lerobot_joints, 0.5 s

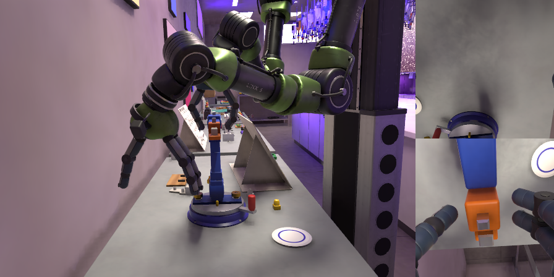R joints -52 18 103 -36 -101 -127, 435 130 311, -1 1 -100, -97 26 1, 51, tips 0 -35 146, 12 33 146, -12 34 147. L joints 16 16 93 28 -80 136, 601 321 233, 0 0 -100, 86 -50 0, 126, tips 0 75 145, 12 -74 147, -12 -74 147. Torso joints 842. Base. Camera 643 881 415, -24 -95 -18, -97 25 -4
{"right_j1.pos": -51.9, "right_j2.pos": 18.1, "right_j3.pos": 103.5, "right_j4.pos": -36.1, "right_j5.pos": -100.7, "right_j6.pos": -126.7, "right_grip.pos": 41, "right_thumb_x.pos": 0.0, "right_thumb_y.pos": -34.7, "right_thumb_z.pos": 145.8, "right_index_x.pos": 11.5, "right_index_y.pos": 33.3, "right_index_z.pos": 146.3, "right_middle_x.pos": -11.5, "right_middle_y.pos": 33.8, "right_middle_z.pos": 146.8, "left_j1.pos": 16.3, "left_j2.pos": 16.1, "left_j3.pos": 92.6, "left_j4.pos": 28.3, "left_j5.pos": -80.0, "left_j6.pos": 135.7, "left_grip.pos": 100, "left_thumb_x.pos": 0.0, "left_thumb_y.pos": 75.2, "left_thumb_z.pos": 145.4, "left_index_x.pos": 11.5, "left_index_y.pos": -74.1, "left_index_z.pos": 146.5, "left_middle_x.pos": -11.5, "left_middle_y.pos": -74.1, "left_middle_z.pos": 146.5, "t1.pos": 841.6, "forward.pos": 0.0, "left.pos": 0.0, "turn_left.pos": 0.0}

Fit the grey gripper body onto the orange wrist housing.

{"right_j1.pos": -48.6, "right_j2.pos": 22.0, "right_j3.pos": 105.2, "right_j4.pos": -36.0, "right_j5.pos": -104.3, "right_j6.pos": -131.3, "right_grip.pos": 57, "right_thumb_x.pos": 0.0, "right_thumb_y.pos": -45.0, "right_thumb_z.pos": 145.8, "right_index_x.pos": 11.5, "right_index_y.pos": 43.6, "right_index_z.pos": 146.3, "right_middle_x.pos": -11.5, "right_middle_y.pos": 44.1, "right_middle_z.pos": 146.8, "left_j1.pos": 16.3, "left_j2.pos": 16.1, "left_j3.pos": 92.6, "left_j4.pos": 28.2, "left_j5.pos": -80.0, "left_j6.pos": 135.7, "left_grip.pos": 100, "left_thumb_x.pos": 0.0, "left_thumb_y.pos": 75.2, "left_thumb_z.pos": 145.4, "left_index_x.pos": 11.5, "left_index_y.pos": -74.1, "left_index_z.pos": 146.5, "left_middle_x.pos": -11.5, "left_middle_y.pos": -74.1, "left_middle_z.pos": 146.5, "t1.pos": 841.6, "forward.pos": 0.0, "left.pos": -0.1, "turn_left.pos": 0.0}
